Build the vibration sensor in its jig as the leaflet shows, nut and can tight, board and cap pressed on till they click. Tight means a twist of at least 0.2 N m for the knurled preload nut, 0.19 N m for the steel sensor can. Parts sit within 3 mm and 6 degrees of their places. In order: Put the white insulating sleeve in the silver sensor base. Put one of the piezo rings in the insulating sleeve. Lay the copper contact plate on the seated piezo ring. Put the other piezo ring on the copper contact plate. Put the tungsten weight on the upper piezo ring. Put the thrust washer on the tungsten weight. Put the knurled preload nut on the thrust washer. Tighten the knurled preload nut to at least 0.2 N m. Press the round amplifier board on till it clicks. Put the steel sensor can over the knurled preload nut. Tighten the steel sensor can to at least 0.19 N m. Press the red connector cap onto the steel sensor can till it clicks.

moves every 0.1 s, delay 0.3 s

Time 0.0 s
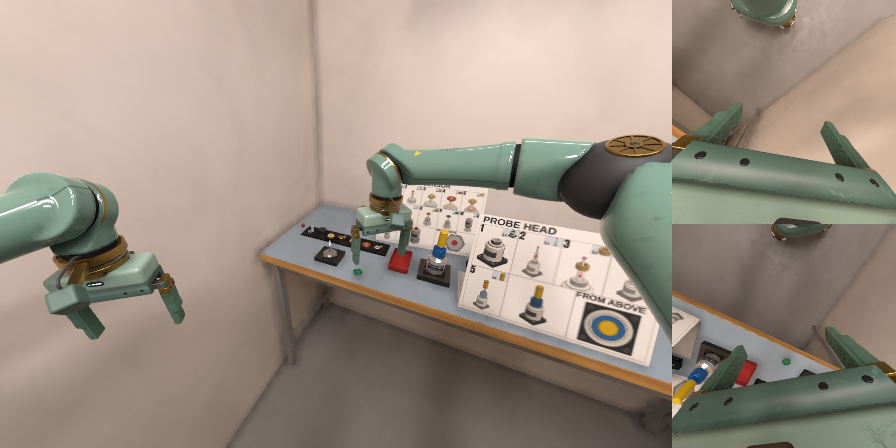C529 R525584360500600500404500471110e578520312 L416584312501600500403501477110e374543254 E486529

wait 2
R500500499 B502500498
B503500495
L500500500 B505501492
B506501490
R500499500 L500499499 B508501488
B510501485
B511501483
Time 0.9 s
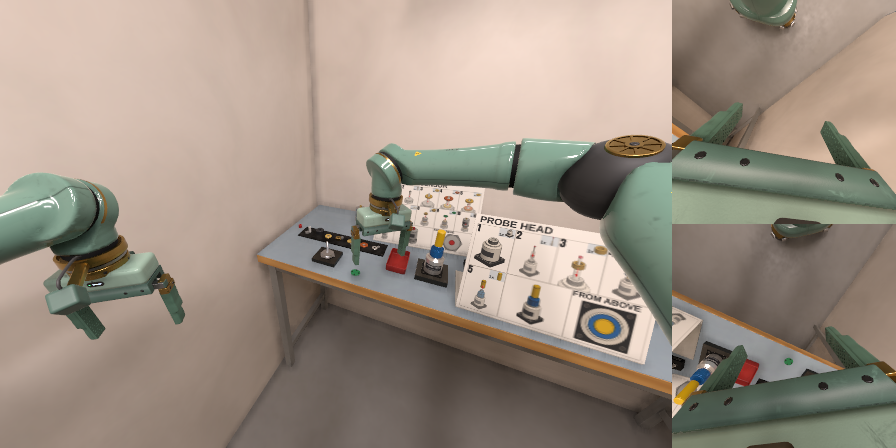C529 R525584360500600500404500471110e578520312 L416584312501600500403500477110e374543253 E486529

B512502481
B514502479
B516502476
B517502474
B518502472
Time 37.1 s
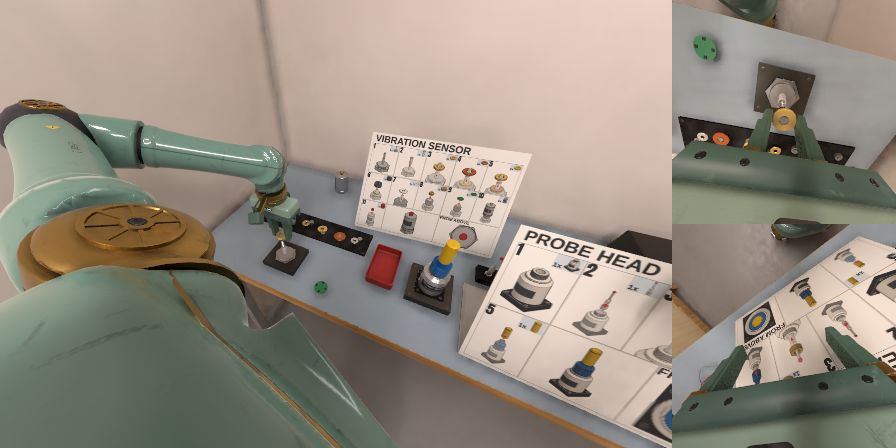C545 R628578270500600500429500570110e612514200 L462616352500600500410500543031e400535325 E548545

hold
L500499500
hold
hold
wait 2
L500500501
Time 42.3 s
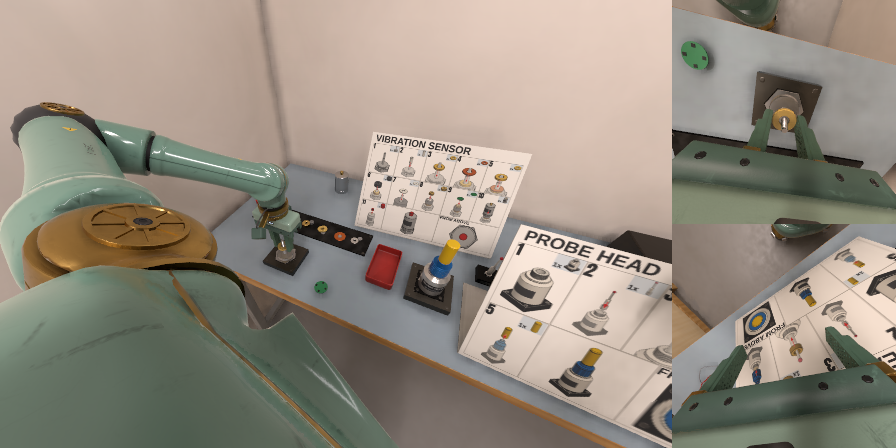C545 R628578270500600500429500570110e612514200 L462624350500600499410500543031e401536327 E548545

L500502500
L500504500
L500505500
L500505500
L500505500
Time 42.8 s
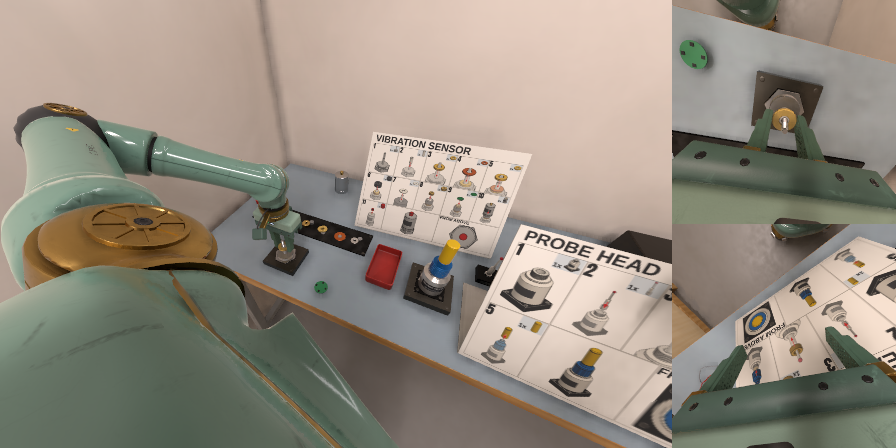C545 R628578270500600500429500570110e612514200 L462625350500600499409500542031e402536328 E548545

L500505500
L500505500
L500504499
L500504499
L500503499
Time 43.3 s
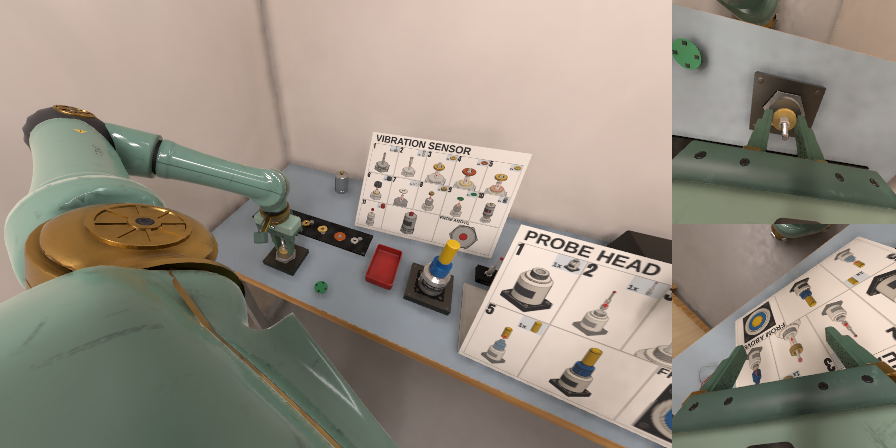C545 R628578270500600500429500570110e612514200 L462628350500600499410500543031e403537329 E548545

L500502499
L500501499
L500501499
L500501500
L500500500
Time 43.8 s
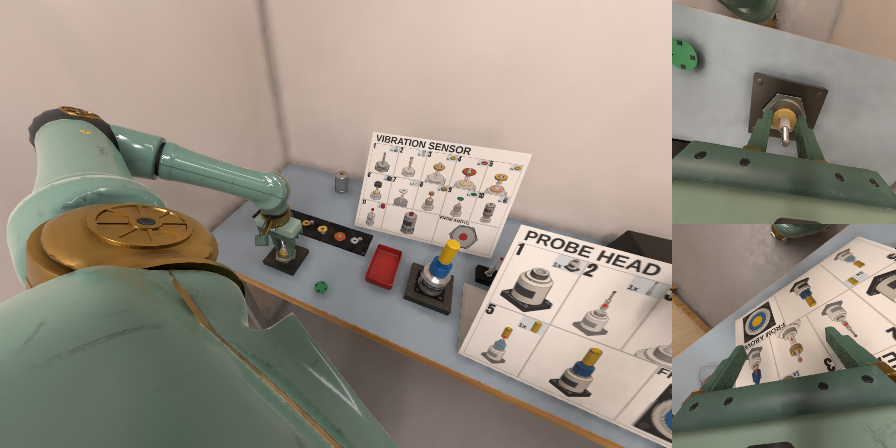C545 R628578270500600500429500570110e612514200 L462630350500600499409500542031e403538329 E548545

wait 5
L500500499500500500519
hold
hold
L499499500
hold
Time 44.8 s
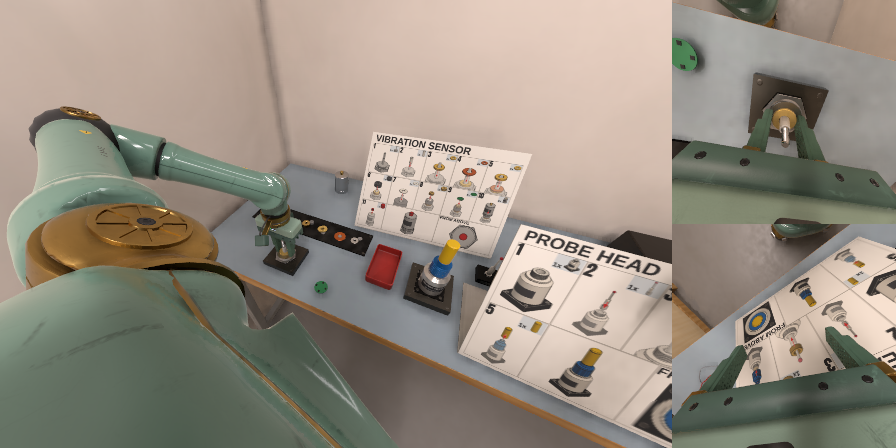C545 R628578270500600500429500570110e612514200 L463630350500600499410501543045e403538329 E548545

L500499500
hold
hold
hold
L500496501
L501492503
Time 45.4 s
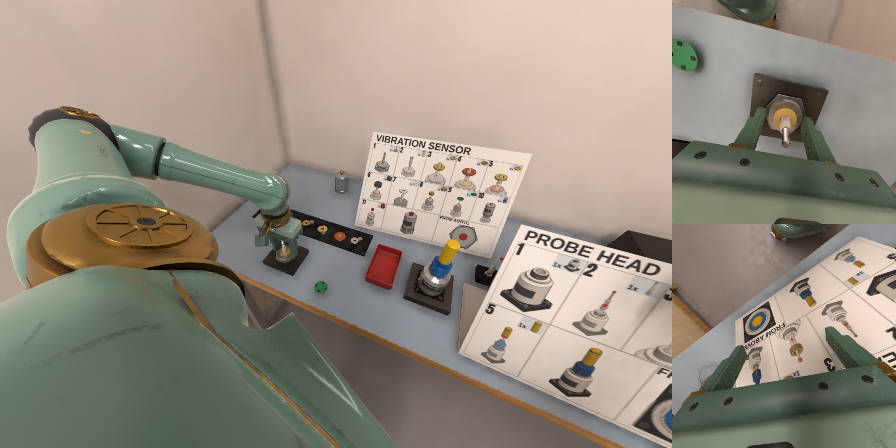C545 R628578270500600500429500570110e612514200 L462630350500600499410500543050e403538329 E548545

L506491509
L512493514
L518496516
L523497516
L526498513501500500500
L529499511
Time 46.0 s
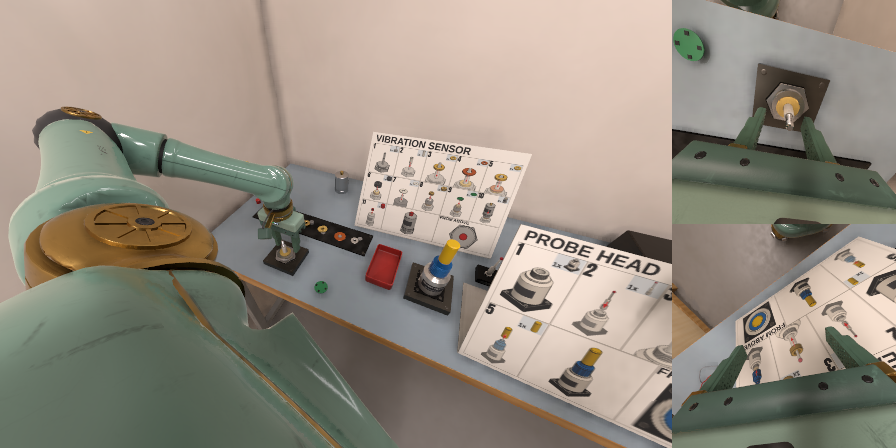C545 R628578270500600500429500570110e612514200 L465627353500600499409501543050e405539330 E548545

L531500510
L531500510
L530501510
L530501509
L528502508
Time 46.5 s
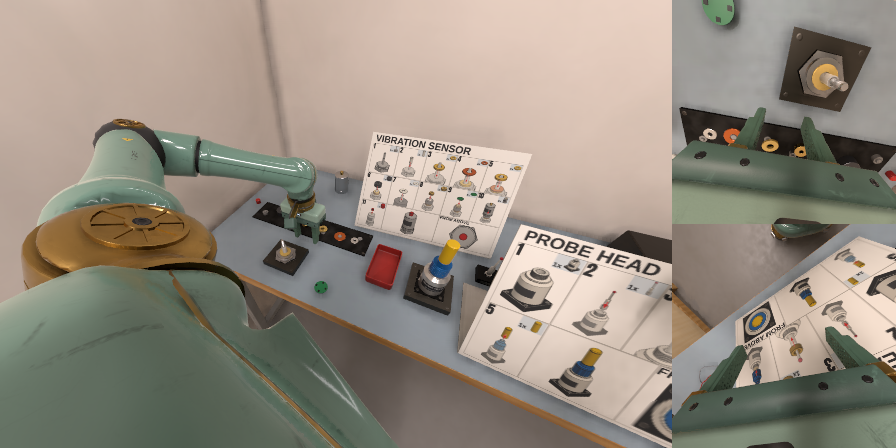C545 R628578270500600500429500570110e612514200 L479626360500600500409500542050e415546338 E548545

L526504506
L522506506
L519506506
L515504506
L511503504
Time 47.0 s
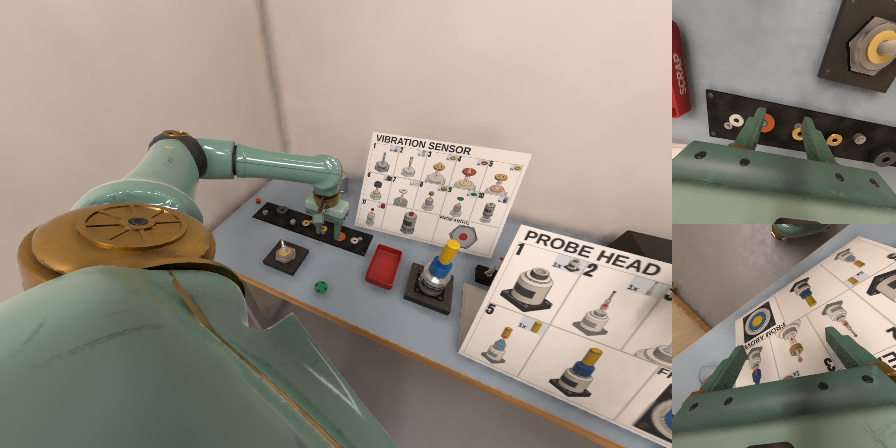C545 R628578270500600500429500570110e612514200 L494628365500600500409500543050e427553344 E548545

L507502503
L504502502
hold
hold
hold
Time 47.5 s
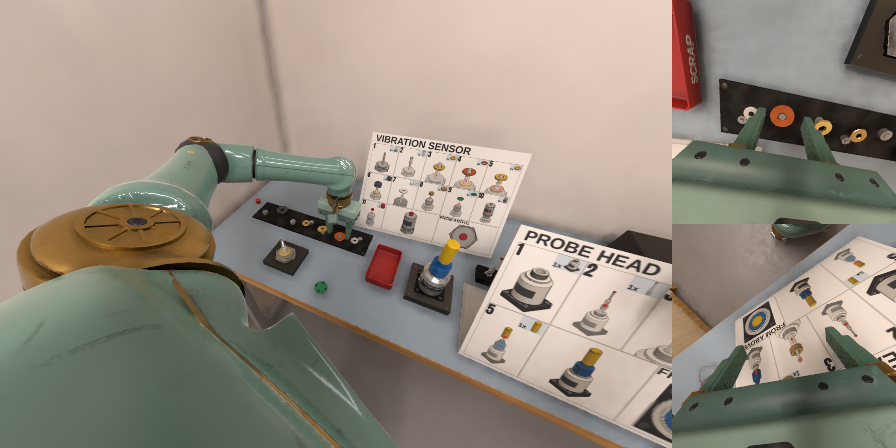C545 R628578270500600500429500570110e612514200 L501630368500600500409500543050e434556346 E548545

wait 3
L500500500
L500502500
L500504500
L499505500
L499504500
L500504500
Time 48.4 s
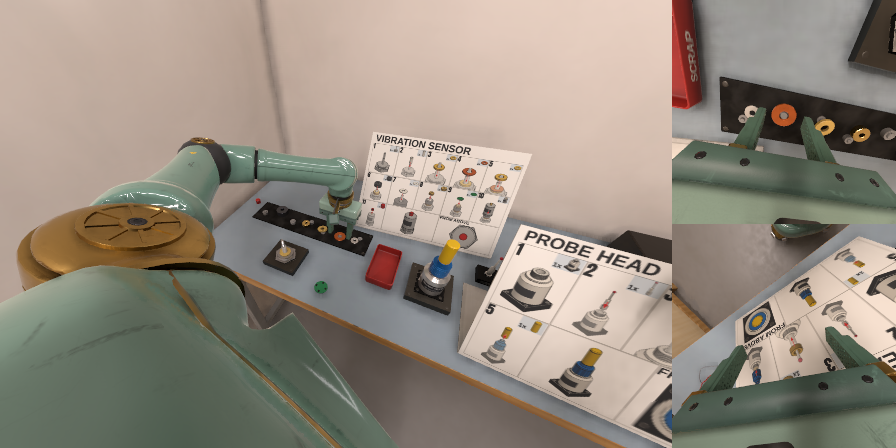C545 R628578270500600500429500570110e612514200 L502631368500600500409500543050e435557346 E548545

L501504500
L500503501
L500502501
L499501500
hold
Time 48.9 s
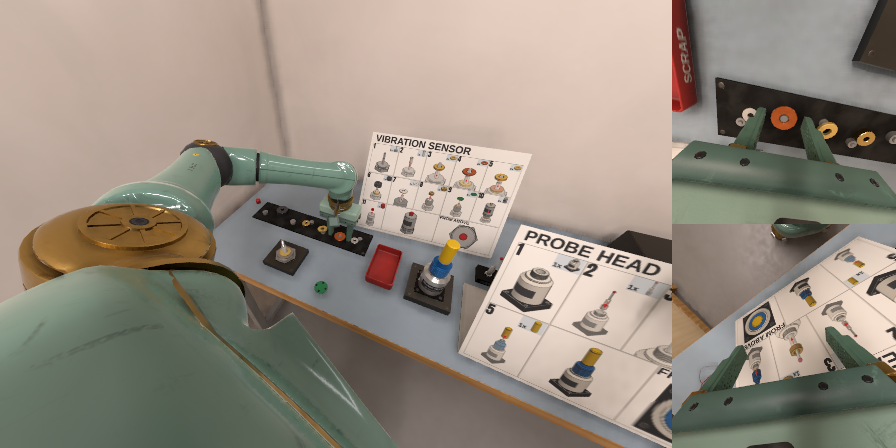C545 R628578270500600500429500570110e612514200 L502633368500600500410500543050e436558346 E548545

hold
hold
L500500499
L500501498500500500496
Le501497501
hold
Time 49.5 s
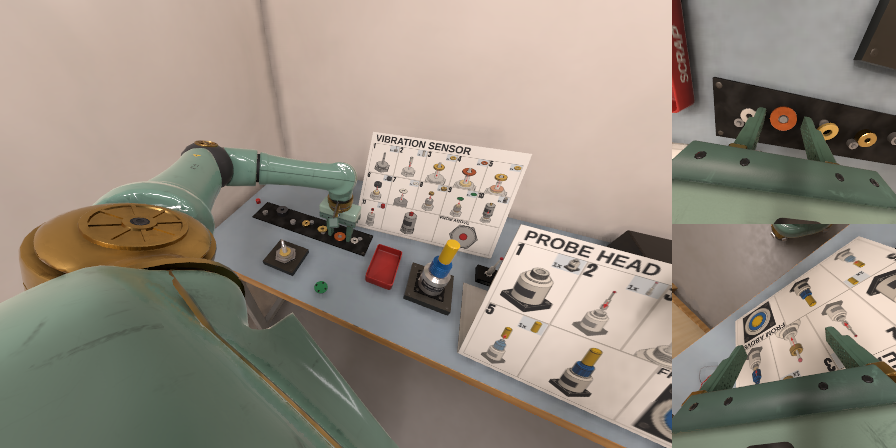C545 R628578270500600500429500570110e612514200 L502634369500600500410500543050e436558346 E548545

L500499500500500500496
hold
L500500500500500500496
hold
L500499500500500500496
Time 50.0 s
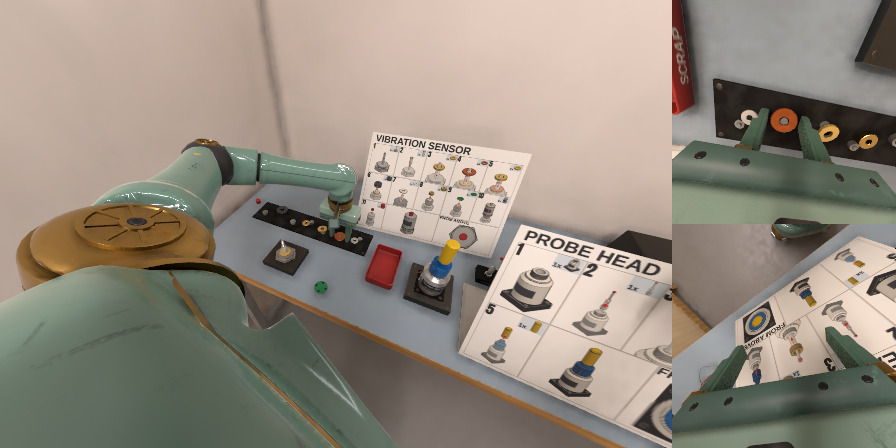C545 R628578270500600500429500570110e612514200 L502635368500600500409500543042e436557347 E548545

hold
L500499500500500500496
hold
L499500499500500500496
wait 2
L500499500
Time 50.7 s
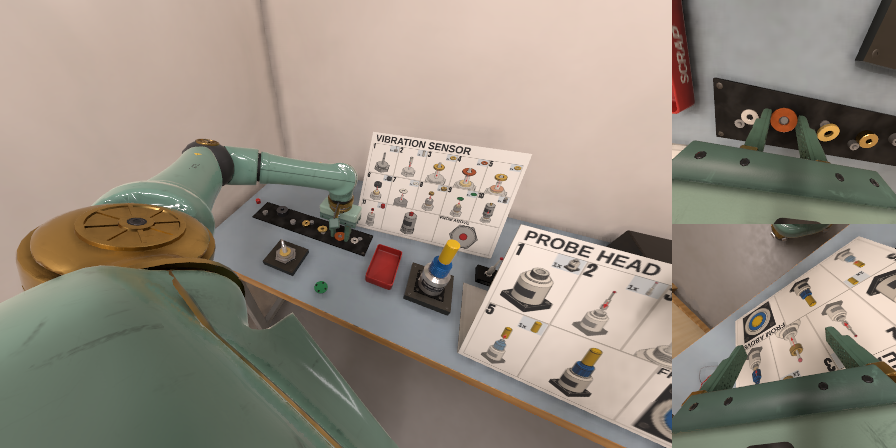C545 R628578270500600500429500570110e612514200 L502634368500600500409500542035e436557347 E548545

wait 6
L499499499
hold
hold
hold
L500496499
L499491499
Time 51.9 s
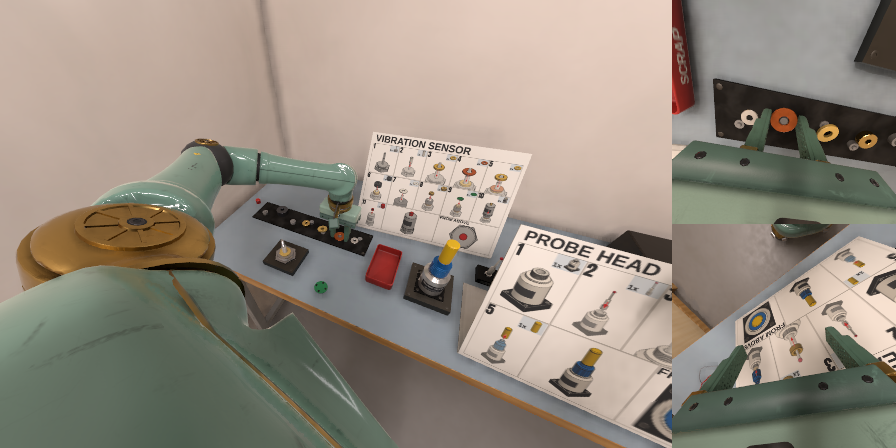C545 R628578270500600500429500570110e612514200 L502634368500600500409500543035e436557347 E548545

L498484499
L495480498
L489478495
L481478492
L477478490
L477480490499500500500
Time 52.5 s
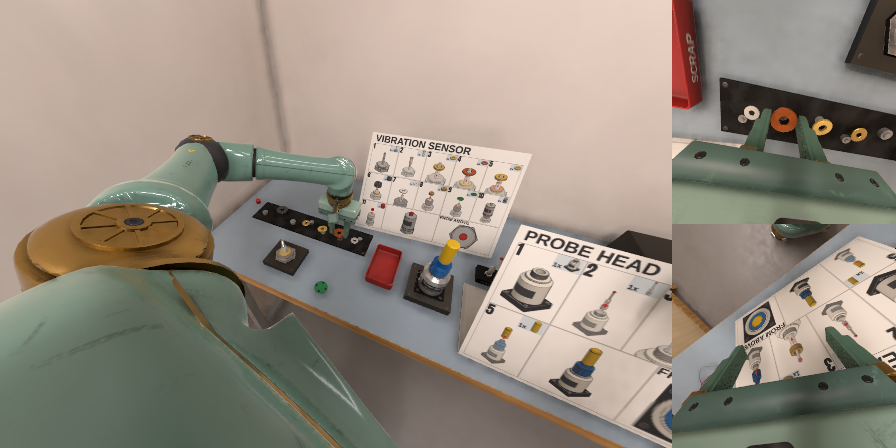C545 R628578270500600500429500570110e612514200 L501629368500600500409500543035e434555346 E548545

L475484489
L473488487
L472490486
L472491486
L472493486
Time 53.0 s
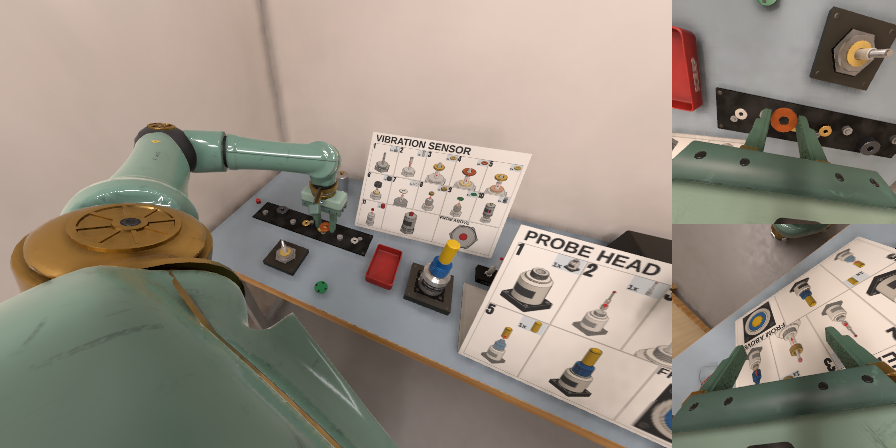C545 R628578270500600500429500570110e612514200 L490618363500600500409500542035e422548342 E548545

L471496486
L472498487
L474499488
L478500490
L481501491
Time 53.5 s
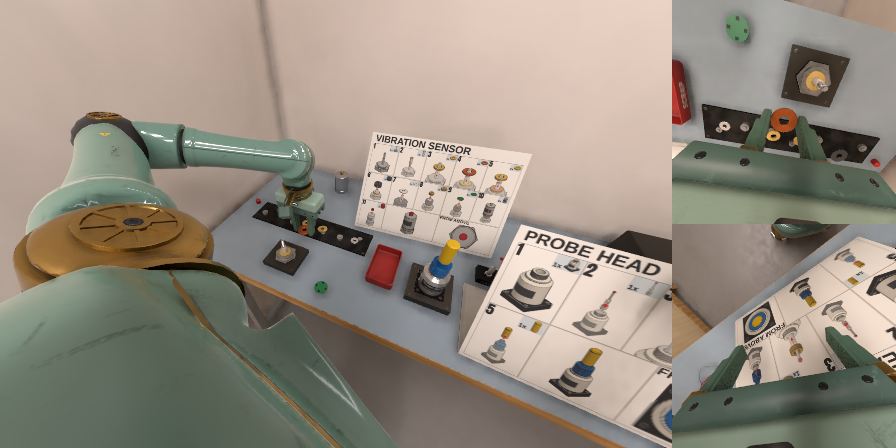C545 R628578270500600500429500570110e612514200 L475615356500600500409500542035e408541334 E548545

L485501492
L488501493
L492500495
L495500497
hold
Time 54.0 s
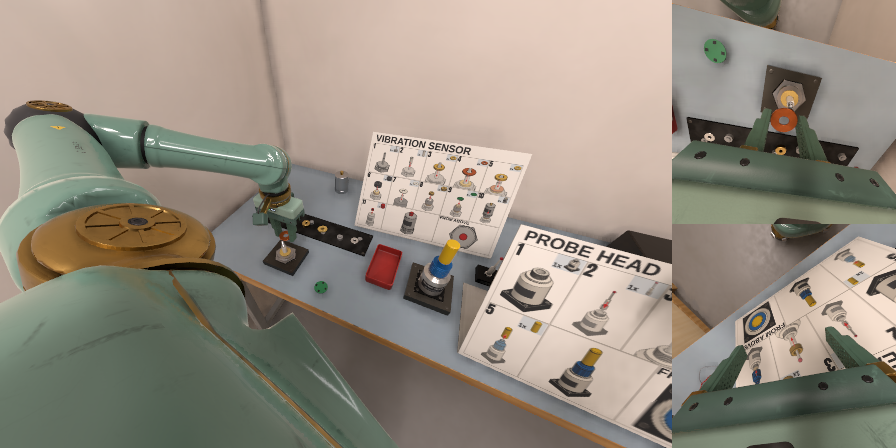C545 R628578270500600500429500570110e612514200 L464615351500600499409501542035e401535326 E548545

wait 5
L500500500
L500501500
L500503500
L500504500
L500504500
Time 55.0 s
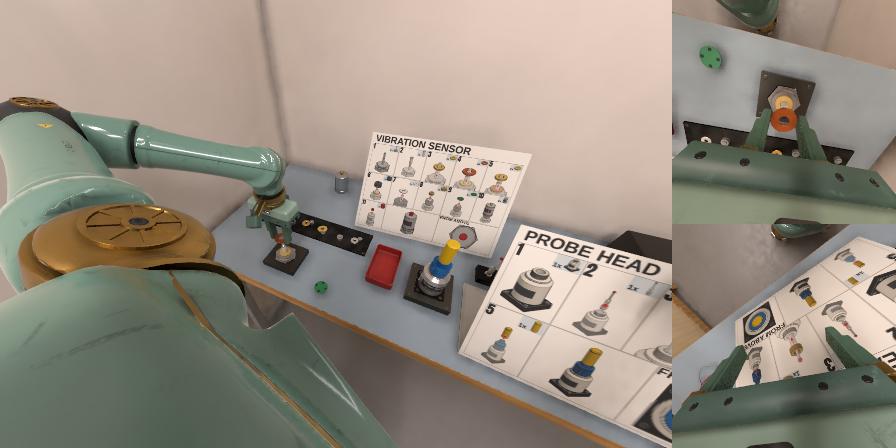C545 R628578270500600500429500570110e612514200 L462615349500600499409500542035e399534324 E548545

L499504499
L499505499
L499505499
L500504500
L500504500
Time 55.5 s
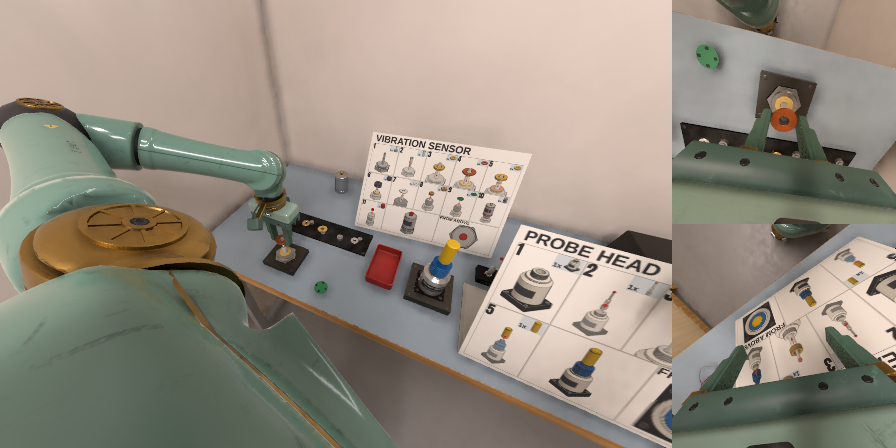C545 R628578270500600500429500570110e612514200 L462617349500600499409500542035e400534325 E548545

L500504500
L500505500
L500505499
L500504499
L500504499
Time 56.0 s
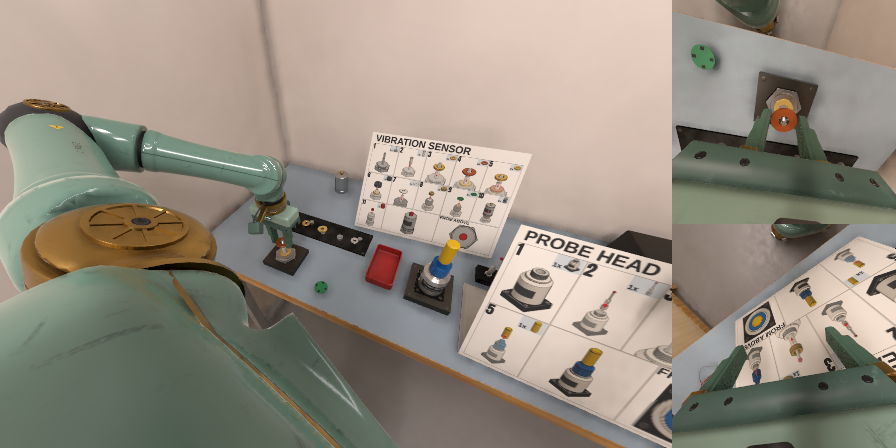C545 R628578270500600500429500570110e612514200 L462620349500600499409501542035e400535326 E548545

L500503500
L500502501
L500501501
L500501500
hold
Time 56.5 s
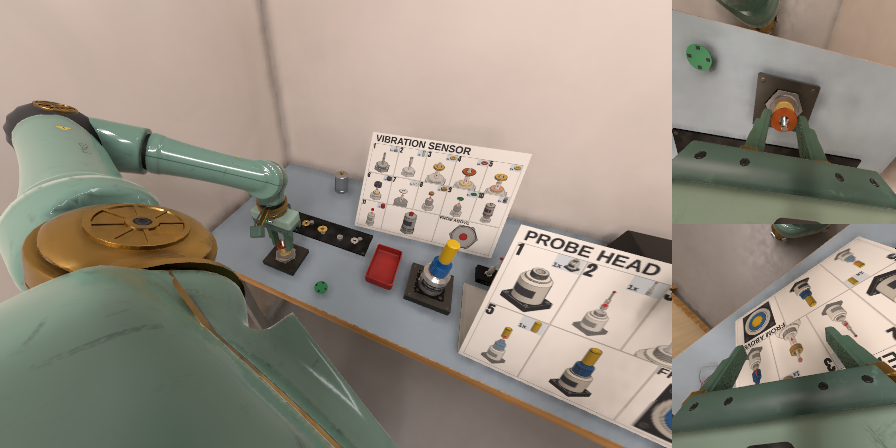C545 R628578270500600500429500570110e612514200 L462622349500600499409500542035e401535327 E548545

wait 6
L499500499
hold
L499501499
L500501500
L500501500
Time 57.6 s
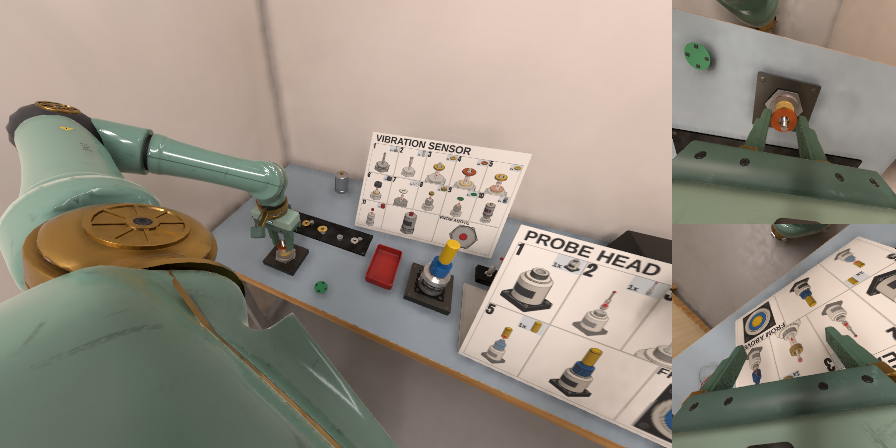C545 R628578270500600500429500570110e612514200 L462623350500600499409500542035e401536327 E548545

hold
L499501500
hold
L500501499
hold
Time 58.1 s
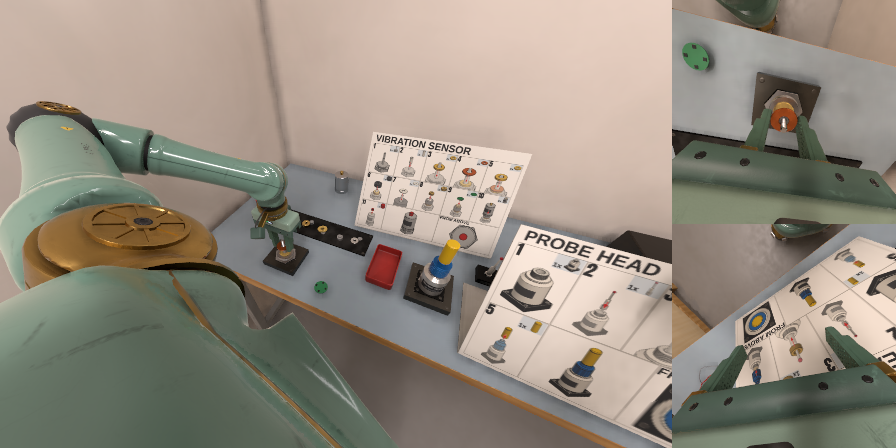C545 R628578270500600500429500570110e612514200 L462624350500600499409500542035e401536327 E548545

L500501499
L500501499
L500502499
L500503499
L499504500
